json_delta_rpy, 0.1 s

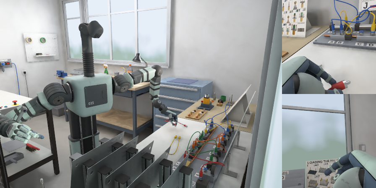R 446 -387 319, 56 72 -41, 81 -37 46, 17, tips 12 19 105, 13 60 105, 5 37 62, -8 34 55. L 263 561 44, 56 -26 -79, -42 -91 -1, 4, tips 13 -26 105, 13 -49 106, 5 -37 57, -8 -35 51. Base. Camera 1160 -512 632, -75 62 -25, 64 77 -1

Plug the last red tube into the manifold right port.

{"left": {"position": {"x": 3.6, "y": -8.4, "z": 4.6}, "rotation": {"roll": 0.3, "pitch": -0.4, "yaw": -3.9}, "grip": 0.00}}
